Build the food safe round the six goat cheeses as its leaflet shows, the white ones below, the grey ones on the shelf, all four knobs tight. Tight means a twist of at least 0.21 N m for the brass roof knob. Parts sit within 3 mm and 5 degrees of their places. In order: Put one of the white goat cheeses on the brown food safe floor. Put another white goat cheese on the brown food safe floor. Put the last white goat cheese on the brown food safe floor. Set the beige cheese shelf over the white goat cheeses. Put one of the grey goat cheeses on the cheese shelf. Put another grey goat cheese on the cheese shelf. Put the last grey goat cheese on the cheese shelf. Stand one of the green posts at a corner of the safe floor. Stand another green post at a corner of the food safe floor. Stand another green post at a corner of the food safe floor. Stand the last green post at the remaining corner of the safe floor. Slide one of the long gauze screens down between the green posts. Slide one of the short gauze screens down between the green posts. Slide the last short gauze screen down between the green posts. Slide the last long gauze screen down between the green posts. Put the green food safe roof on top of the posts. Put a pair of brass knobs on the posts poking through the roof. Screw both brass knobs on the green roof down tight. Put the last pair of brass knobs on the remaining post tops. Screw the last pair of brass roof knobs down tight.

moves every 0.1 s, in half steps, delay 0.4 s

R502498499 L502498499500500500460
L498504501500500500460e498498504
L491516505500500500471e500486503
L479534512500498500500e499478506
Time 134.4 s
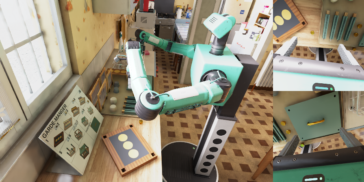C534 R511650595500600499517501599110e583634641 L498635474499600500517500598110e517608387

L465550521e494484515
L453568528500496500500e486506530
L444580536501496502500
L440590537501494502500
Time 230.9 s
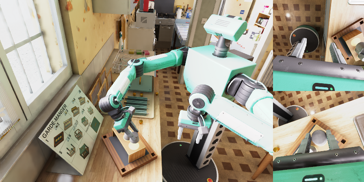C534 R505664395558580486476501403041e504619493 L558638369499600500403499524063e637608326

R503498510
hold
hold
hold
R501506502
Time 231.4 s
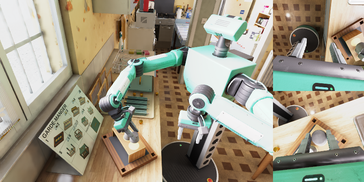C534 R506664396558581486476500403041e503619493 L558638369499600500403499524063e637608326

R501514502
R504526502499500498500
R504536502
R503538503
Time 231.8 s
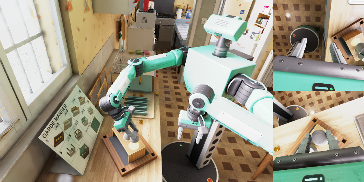C534 R505665396558581486476500403041e503619494 L558638369499600500403499524063e637608326

R503534503
R503526503
R503518503
R501510504498500501500
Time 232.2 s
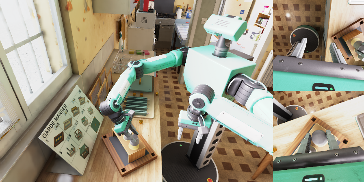C534 R506671396558580486476500403041e504622493 L558638369499600500403499524063e637608326

R501506504
hold
R500504503502500499518
hold
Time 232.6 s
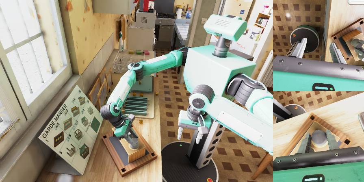C534 R506676396558580486476500403041e504625493 L558638369499600500403499524063e637608326

hold
hold
hold
hold
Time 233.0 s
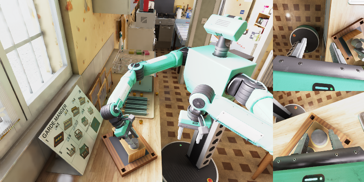C534 R506677396559580485476500403059e504626492 L558638369499600500403499524063e637608326

R501498504
hold
hold
R503498503498500501494
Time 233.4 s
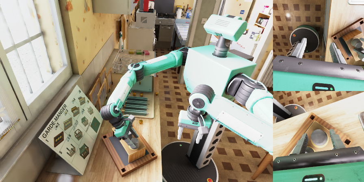C534 R506677396558580486476500403059e504626493 L558638369499600500403499524063e637608326

hold
R501498504500500500494
hold
R503498503500500500494
hold
R501498504500500500494
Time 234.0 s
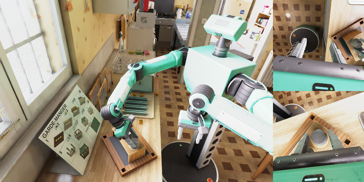C534 R506677396558580485476499403053e504626493 L558638369499600500403499524063e637608326

hold
R501496502500500500494
R501494502
R503492503
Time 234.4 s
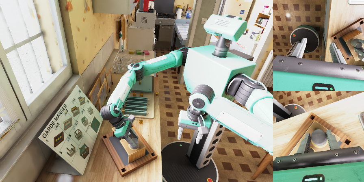C534 R506677396558580485476500403043e504626493 L558638369499600500403499524063e637608326

R502490506
R501492507
R499496508
R499502506
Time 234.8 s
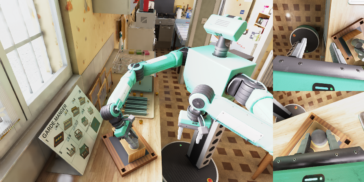C534 R506677396558580486476500403042e504626493 L558638369499600500403499524063e637608326

R501504504
R503504503
hold
R503498503500500500517
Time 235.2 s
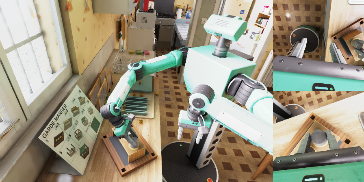C534 R506676397558580486476500403042e504625493 L558638369499600500403499524063e637608326

hold
hold
hold
hold
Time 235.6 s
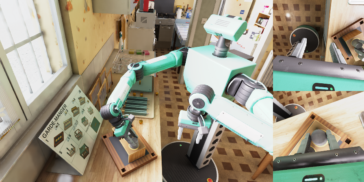C534 R506677396558580486476500403042e504626493 L558638369499600500403499524063e637608326

hold
R498492504
R497482505
R494466508498500501500
R492454512495496504500
R492448525489484506500
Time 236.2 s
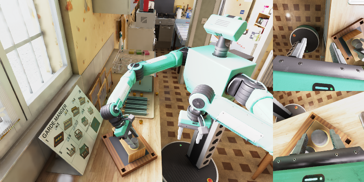C534 R506677396558580486476500403059e504626493 L558638369499600500403499524063e637608326

R493452539482472510494
R497468557474456516500
R503482573467442522494
R506492583463432525500
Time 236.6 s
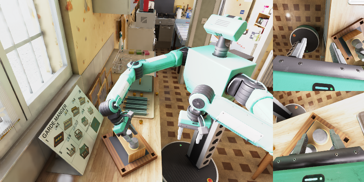C534 R504670398557581485479498402059e502621496 L558638369499600500403499524063e637608326

R507496587462428526494
R509500586465426524500
R507500587465422524495
R507500587468420524500
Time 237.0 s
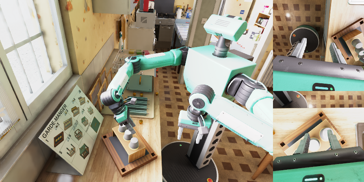C534 R503664410551585488515477404047e496619511 L558638369499600501403499524063e637608326

R507500587471420524500
R509500586474420522500
R509500586477420522500
R507502587479418522500
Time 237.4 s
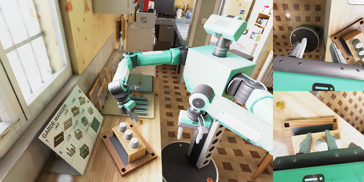C534 R505664428541591490567463436036e493620529 L558638369499600501403499524063e637608326

R507504587481416521500e506496573
R506512583484416518500
R507522577487416519500
R507536575490416519500
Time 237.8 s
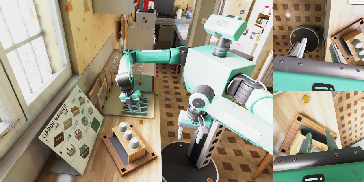C534 R506665446529595492595470491036e493621546 L558638369499600501403499524063e637608326

R506542573491414520500
R504546571494414518500
R505546569496416517500
R505542563497424515500
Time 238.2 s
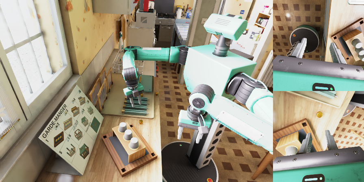C534 R507668461520598496588484545036e494621557 L558638369499600500403499524063e637607326

R506536555500434513500
R503524539502454509500
R502516524501470504500
R502508512500484503500
